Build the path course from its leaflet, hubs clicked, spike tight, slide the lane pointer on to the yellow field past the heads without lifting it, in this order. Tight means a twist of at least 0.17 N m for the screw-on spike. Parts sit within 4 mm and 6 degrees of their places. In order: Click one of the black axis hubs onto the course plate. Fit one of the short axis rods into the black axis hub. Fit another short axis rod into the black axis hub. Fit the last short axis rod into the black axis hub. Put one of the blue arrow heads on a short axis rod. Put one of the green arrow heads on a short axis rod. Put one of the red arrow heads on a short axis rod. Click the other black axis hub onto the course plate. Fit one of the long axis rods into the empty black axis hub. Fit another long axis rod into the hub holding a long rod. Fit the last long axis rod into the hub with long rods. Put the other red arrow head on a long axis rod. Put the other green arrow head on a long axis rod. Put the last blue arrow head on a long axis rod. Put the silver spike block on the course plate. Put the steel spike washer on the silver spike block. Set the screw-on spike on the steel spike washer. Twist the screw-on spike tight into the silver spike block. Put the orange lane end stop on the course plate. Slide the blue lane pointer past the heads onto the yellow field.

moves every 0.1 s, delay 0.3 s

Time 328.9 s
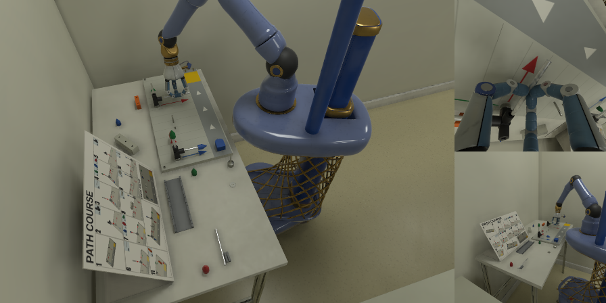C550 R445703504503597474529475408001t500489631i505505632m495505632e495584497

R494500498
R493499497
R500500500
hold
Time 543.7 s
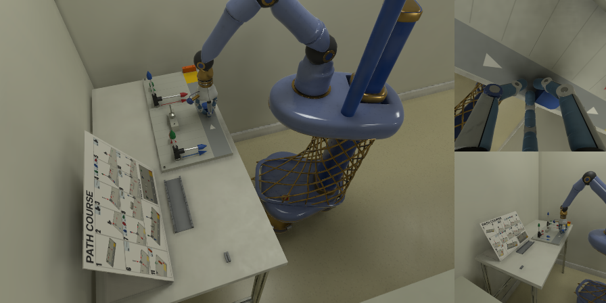C550 R480707484500600499473500596014t500485647i513507647m487507646e530581474

R490500532
R490499532500500500500
R491499532
R491500532
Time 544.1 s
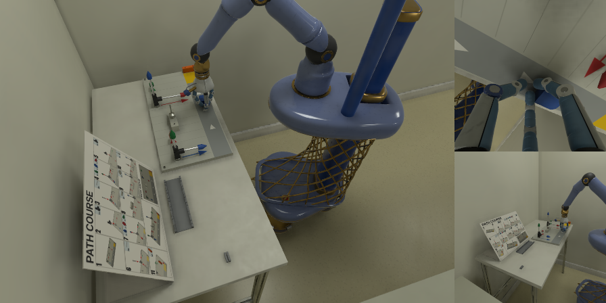C550 R476707497500600500473500596014t500485647i513507647m487507646e527583481

R491500531
R490500531
R490500532
R491500532
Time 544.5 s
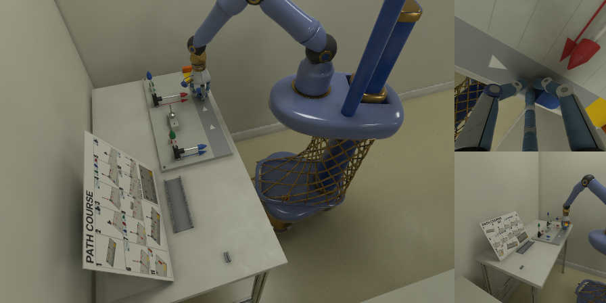C550 R472707511500600499473501596014t500485647i513507647m487507646e524586488

R491500532
R491499531
R492500528
R492500525
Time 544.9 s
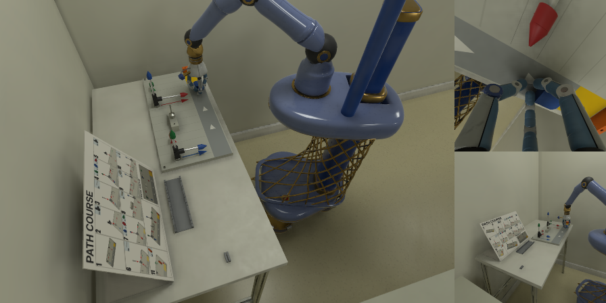C550 R468707524500600499473501596014t500485647i513507647m487507646e522590496

R494500521
R495500517
R496500513
R497500510
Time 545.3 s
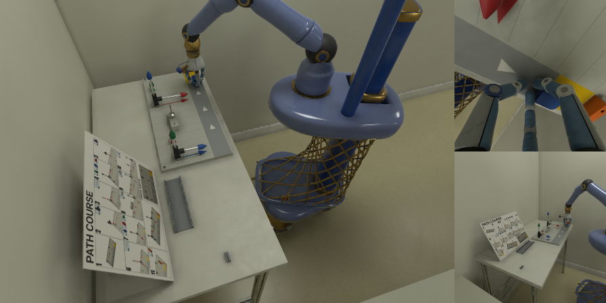C550 R465707535500600499473501596014t500485647i513507647m487507646e520594502

R498500508
R498499505
R499500503
hold
